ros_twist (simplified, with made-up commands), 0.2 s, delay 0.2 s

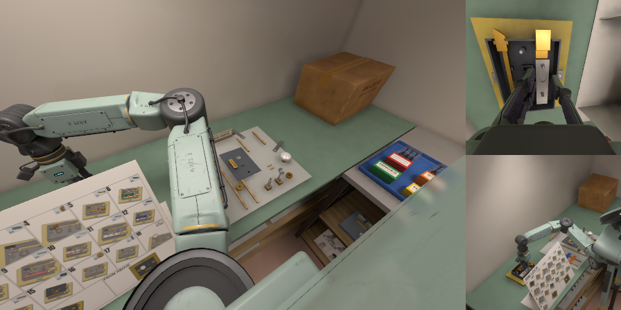R 687 217 71, -12 0 -99, -99 -1 12, 30. Base. Head -30 48. Camera 224 -39 543, 58 -34 -74, -50 -87 0

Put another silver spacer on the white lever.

twist: {linear: {x: 0.008, y: -0.089, z: 0.080}, angular: {x: -0.02, y: -0.04, z: -0.11}}
gripper: {position: 0.030}
cmd_vel: {linear: {x: 0.000, y: 0.000}, angular: {z: 0.00}}
head: {pan: 0.00, tilt: 0.00}
